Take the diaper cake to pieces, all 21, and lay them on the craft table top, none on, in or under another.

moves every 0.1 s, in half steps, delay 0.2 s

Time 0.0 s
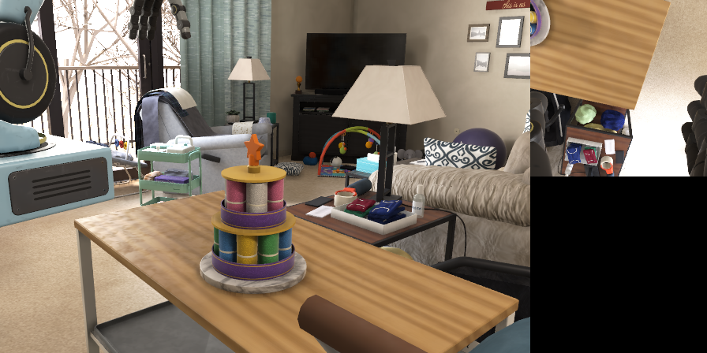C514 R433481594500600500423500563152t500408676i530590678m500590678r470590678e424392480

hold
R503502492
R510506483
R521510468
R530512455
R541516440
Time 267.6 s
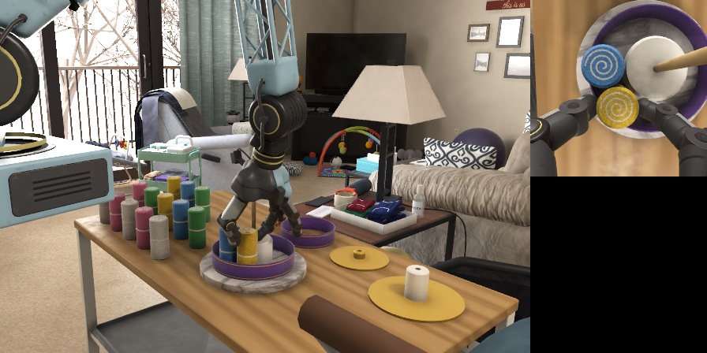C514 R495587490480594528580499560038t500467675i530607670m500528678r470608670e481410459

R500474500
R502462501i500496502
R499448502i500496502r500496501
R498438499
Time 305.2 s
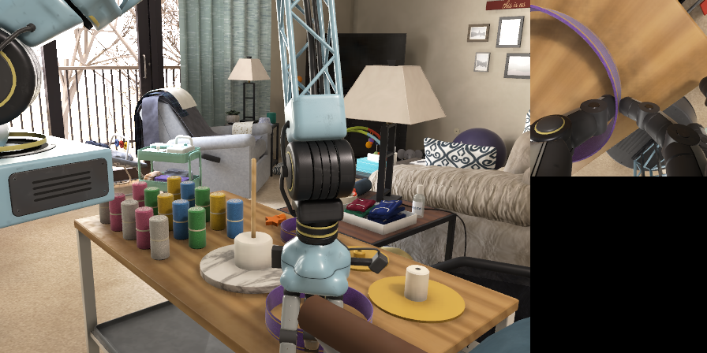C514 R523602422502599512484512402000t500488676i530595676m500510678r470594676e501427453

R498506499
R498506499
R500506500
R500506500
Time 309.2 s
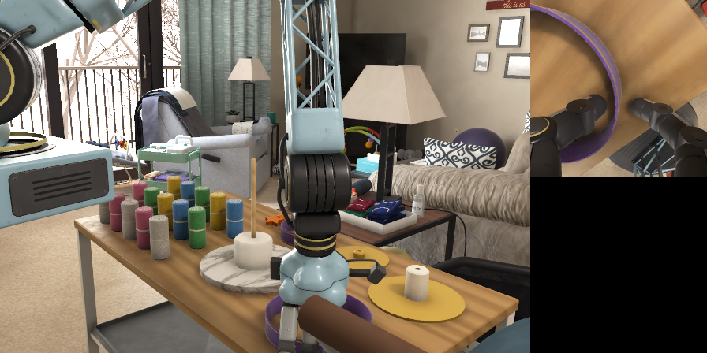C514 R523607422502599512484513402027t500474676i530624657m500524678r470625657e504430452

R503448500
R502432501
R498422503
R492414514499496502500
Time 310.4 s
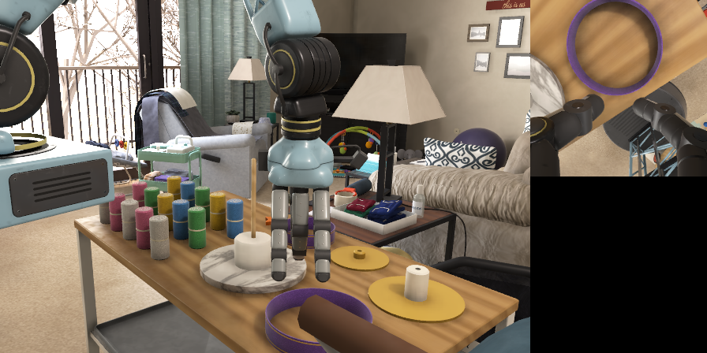C514 R517569439501600510496510401031t500472676i530624657m500526678r470625657e466401465

R478432578497484500500e420454457
R481432580496482502500e427462462
R481432580496482502500
R480434582496484502500
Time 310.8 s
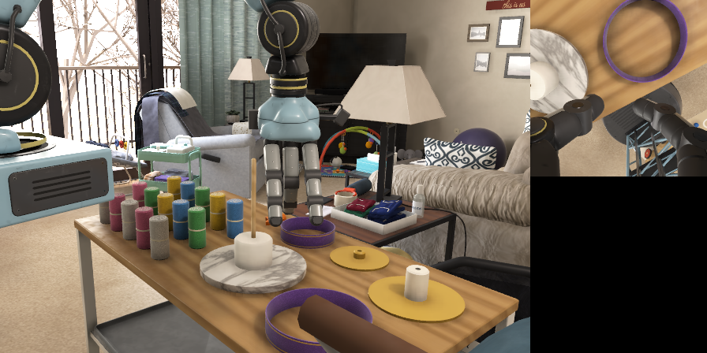C514 R512554456501600507508507401032t500472676i530624657m500526678r470625657e448390458

R476440581497484500500
R475450583497484500500
R471464588497486500500
R470480597497486500500
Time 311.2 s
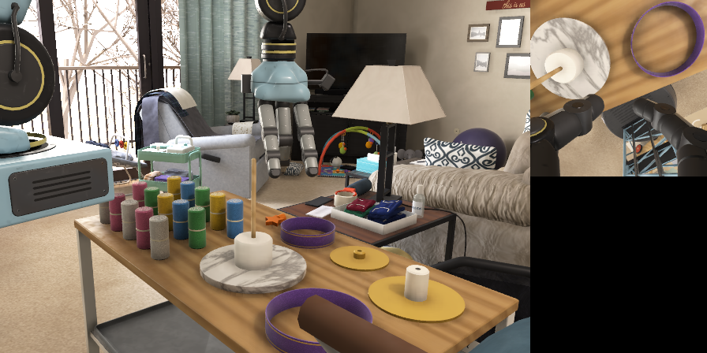C514 R508541472500600504520504402032t500472676i530624657m500526678r470625657e434385455

R469492601497488500500
R471500602497488500500
R473504599498488499500
R476518581500490500500
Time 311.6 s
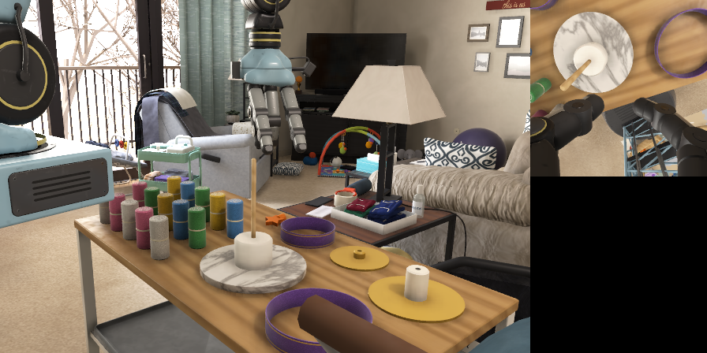C514 R502537491500600501528501404032t500472676i530624657m500526678r470625657e428385457

R481536560500492500500
R491552536
R497560518
R498556503
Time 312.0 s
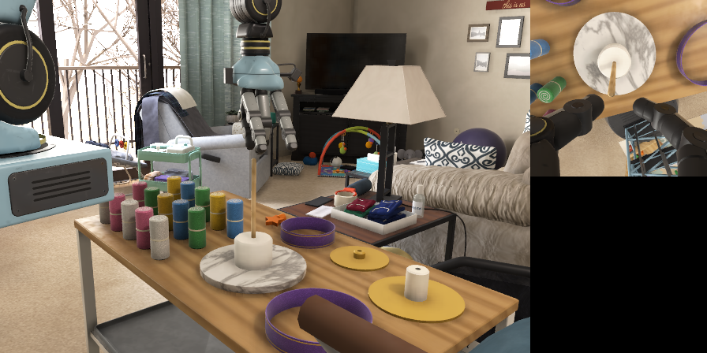C514 R498542506500600499535499406032t500471676i530624657m500526678r470625657e428387467

R498548499
R498534499
R500522497
R501510498
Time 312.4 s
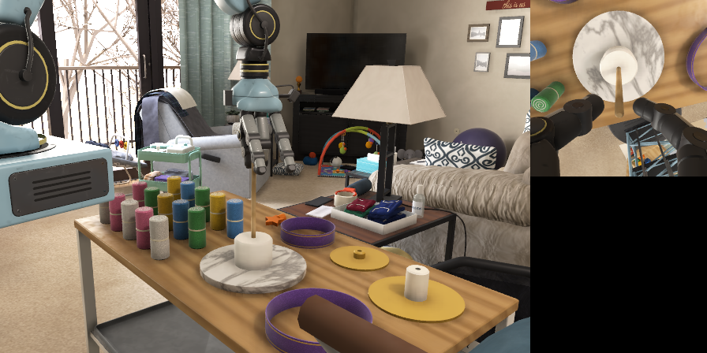C514 R497552508500600500535500406032t500471676i530624657m500526678r470625657e432392475

hold
hold
hold
Rt500501500m500499500
Rt500505500m500495500
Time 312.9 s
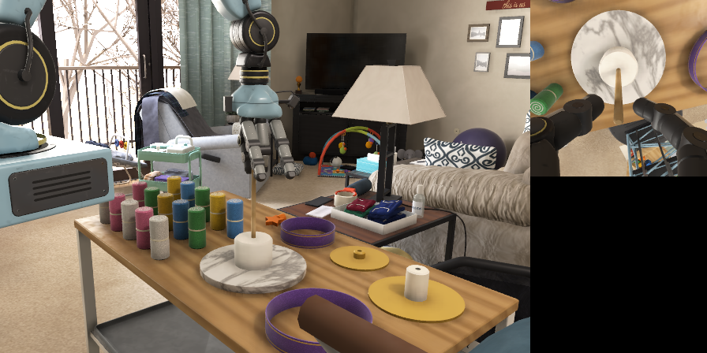C514 R497554507500600500535500406032t500471676i530624657m500526678r470625657e434393477

hold
Rt500505500m500495500
Rt500505500m500495500
Rt500505500m500495500
Rt500505500m500495500
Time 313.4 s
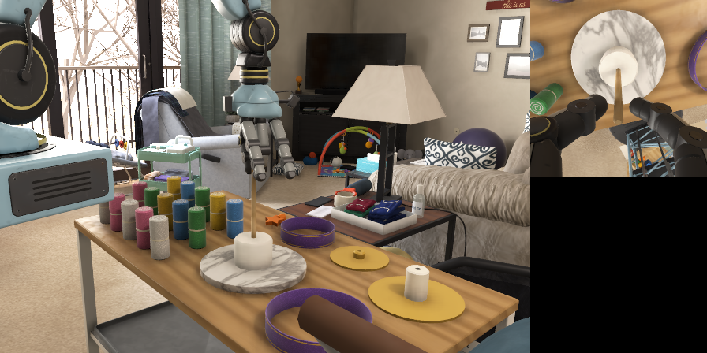C514 R497554507500600500535500406023t500476676i530624657m500522678r470625657e434393477

Rt500505500m500495500
Rt500505500m500495500
Rt500505500m500495500
Rt500505500m500495500
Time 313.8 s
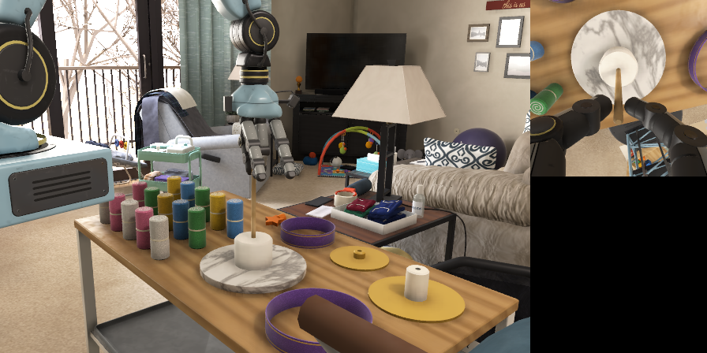C514 R497554507500600500535500406013t500481676i530624657m500517678r470625657e434393477

Rt500504498i500499501m500493497r500498502
Rt500509495i500494505m500484492r500493506
Rt500514493i500493506m500477488r500493506
Ri500492506m500478489r500492506
Rt500514494i500492506r500492506
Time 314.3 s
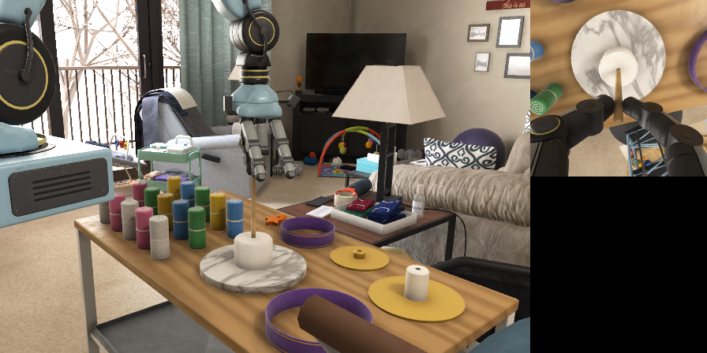C514 R497554507501600500535500406005t500484676i530623658m500513678r470623659e434393477

Ri500492506r500492506
Ri500492505r500492505
Ri500492505r500492505
Ri500492505r500492505
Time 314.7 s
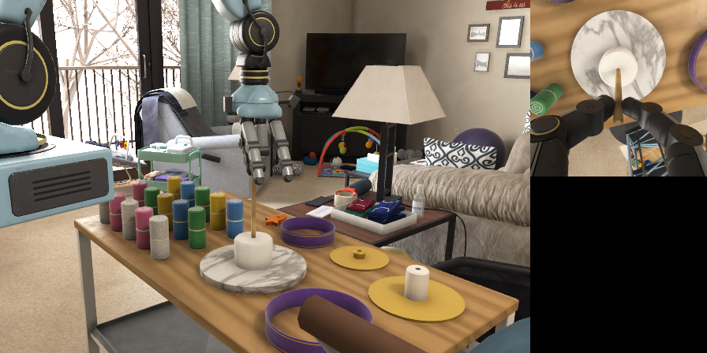C514 R497554507501600500535500406004t500485675i530613666m500512677r470613666e434393477

Ri500492505r500492505
Ri500492505r500492504
R498496499
hold
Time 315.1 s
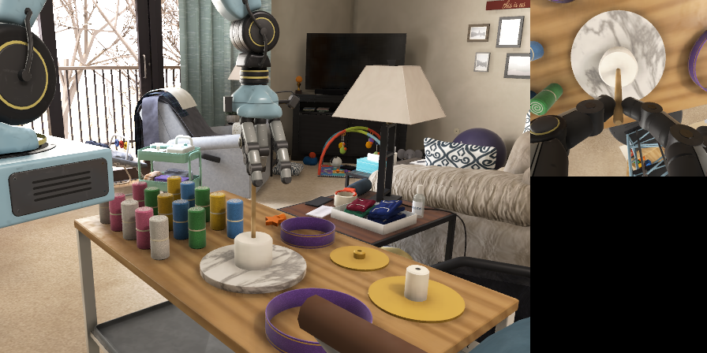C514 R497554507501600500535500406004t500485675i530604672m500512677r470603672e434393477

R497494500i500499500r500496502
hold
R498492499
Ri500498500
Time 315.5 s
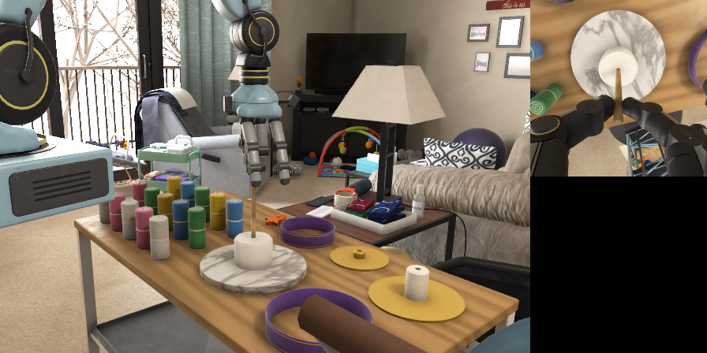C514 R497554507501600500535500406004t500485675i530598676m500512678r470596676e434393477

R498490499
R497488500i500497501
R497486500
hold
R498500499
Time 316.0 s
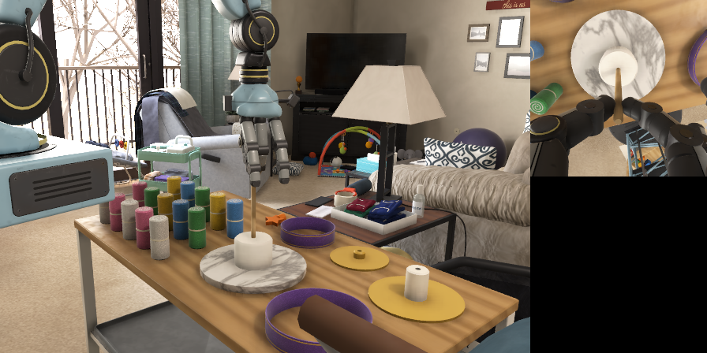C514 R497554507501600500535500406004t500485675i530595676m500513678r470594677e434393476

hold
hold
hold
hold
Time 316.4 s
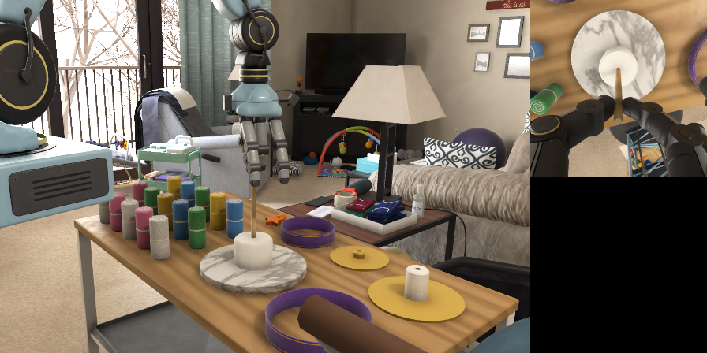C514 R497554507501600500535500406004t500485675i530594676m500512678r470594677e434393476

hold
Rt500514494m500477489
R498498499t500521490i500501500m500467482r500501499
Rt500522489m500465480
hold
Ri500499500
Rt500522489r500499500
R498496499
R498494499
R498492499
R498490499
R500488500
R500486500
R500486500
R498484499
R498482499
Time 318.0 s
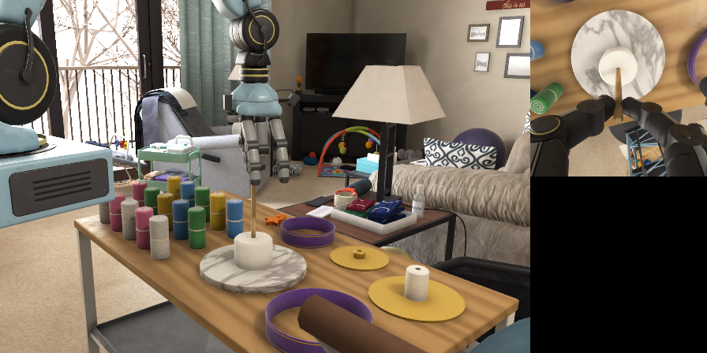C514 R497553507500600500535500406003t500485675i530594676m500512678r470594676e433393476

R500482500
R500482500
R501484498
R501484498
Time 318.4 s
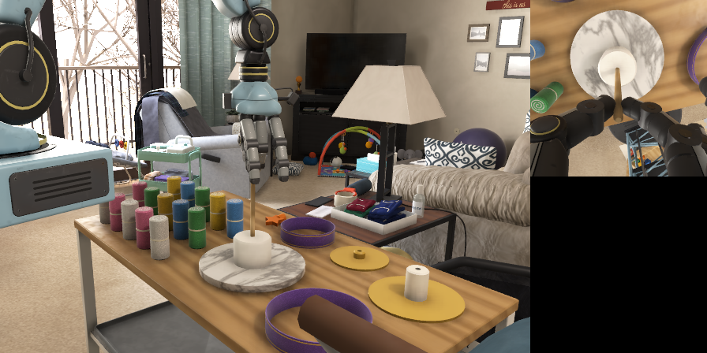C514 R497553507500600500535500406003t500485675i530594676m500512678r470594676e433392475

R500472500
hold
hold
Rt500519490
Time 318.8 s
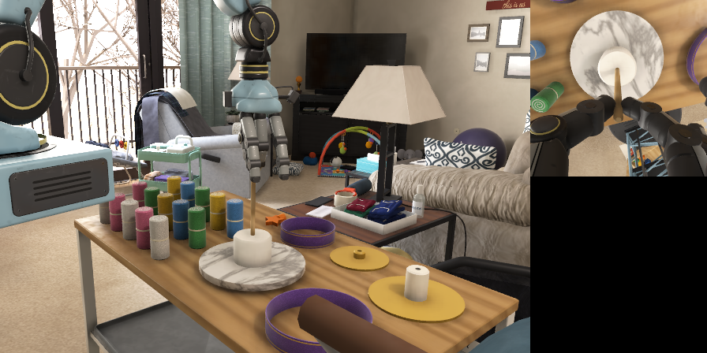C514 R497551508500600500535500406003t500485675i530594676m500512678r470594676e432392474

Rt500519491m500472483
R492500497t500494502i500530481m500504503r500531481
Rt500496502m500503502
Rt500505498i500520487m500489495r500519487
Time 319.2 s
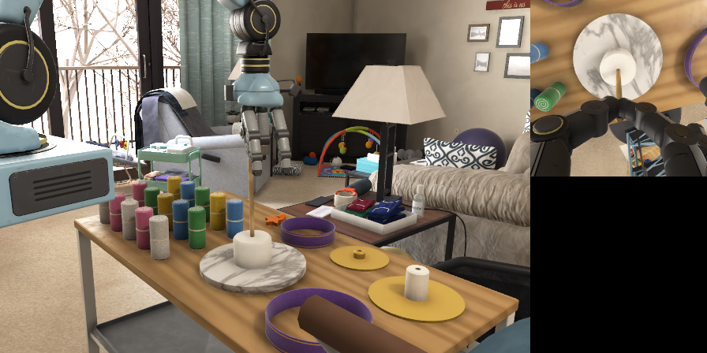C514 R498549508501600500535500406000t500491673i530594676m500505675r470594676e431391473

R494514498t500517492i500498502m500475486r500499501
Rt500522489i500492506m500469481r500492506
R497496500500500500500i500492506r500492506
Ri500492506r500492506
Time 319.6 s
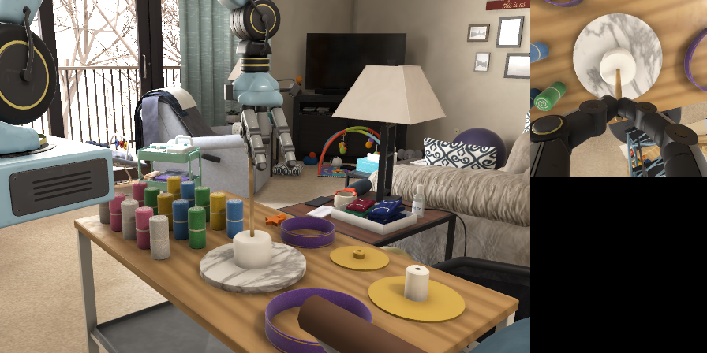C514 R498549508501600501535500406000t500489674i530620661m500506676r470620661e431391473

Ri500492505r500492505
Ri500492505r500492505
Ri500493504r500493505
R495498496t500513494i500498502m500476487r500497502
